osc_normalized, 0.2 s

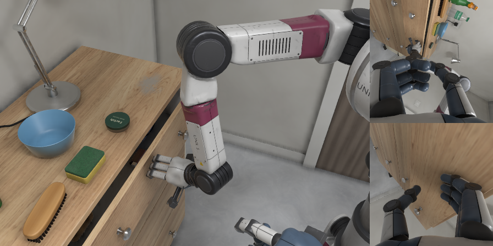R 463 -398 87, 33 -73 -59, 70 -23 67, 41, tips 0 -32 145, 23 27 146, 0 27 146, -23 27 146. L 440 -8 346, 34 -88 -34, 41 -19 89, 0, tips 0 0 145, 23 -11 108, 0 -11 109, -23 -11 108. Camera 675 294 929, -28 -69 -67, -92 38 0

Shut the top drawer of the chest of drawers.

[0.097, -0.097, -0.004, -0.003, -0.022, 0.013, 0.18, 0.000, 0.000, 0.000, 0.000, 0.010, 0.005, 0.000, 0.007, -0.001, 0.000, 0.009, 0.004, 0.000, 0.000, 0.000, 0.000, 0.000, 0.000, 1.00, 0.000, 0.000, 0.000, 0.000, 0.000, 0.000, 0.000, 0.000, 0.000, 0.000, 0.000, 0.000]
